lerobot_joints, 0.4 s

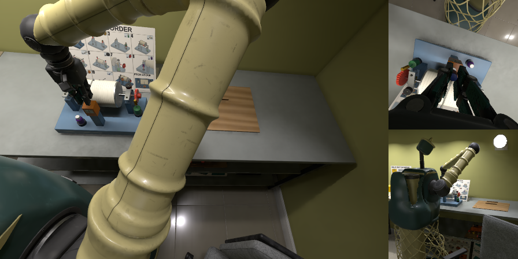R joints 134 15 66 125 -58 -60 75, 470 107 219, 0 0 -100, -29 96 0, 13. Torso joints 632. Base. Camera 156 -325 752, 51 4 -86, 27 -96 11
{"j1.pos": 133.6, "j2.pos": 14.6, "j3.pos": 65.5, "j4.pos": 124.6, "j5.pos": -57.5, "j6.pos": -60.2, "j7.pos": 75.2, "grip.pos": 12, "t1.pos": 631.6, "forward.pos": 0.0, "left.pos": 0.0, "turn_left.pos": 0.0}

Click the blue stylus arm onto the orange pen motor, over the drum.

{"j1.pos": 133.2, "j2.pos": 14.4, "j3.pos": 65.3, "j4.pos": 125.0, "j5.pos": -58.2, "j6.pos": -59.8, "j7.pos": 74.2, "grip.pos": 0, "t1.pos": 631.6, "forward.pos": 0.0, "left.pos": 0.0, "turn_left.pos": 0.0}
